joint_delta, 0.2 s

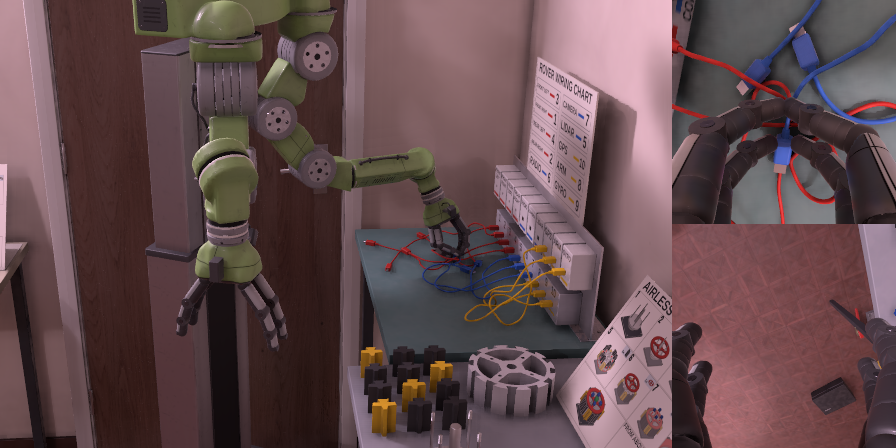R joints 63 6 88 23 111 158 44, 297 -617 297, 0 0 -100, 100 7 0, 126, tips 18 -74 147, 18 74 147, -18 74 147, -18 -74 147. L joints 46 -34 60 64 45 -85 17, 413 421 30, 45 -1 -89, -67 -66 -33, 0, tips 18 5 144, 18 -5 143, -18 -12 146, -18 14 146. Torso joints 821. Base. Camera 847 -1629 918, -33 87 -37, 93 36 1

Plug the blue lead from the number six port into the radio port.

L501502506498503485504500t500489495i500514493m500524489r500476489 B500500500
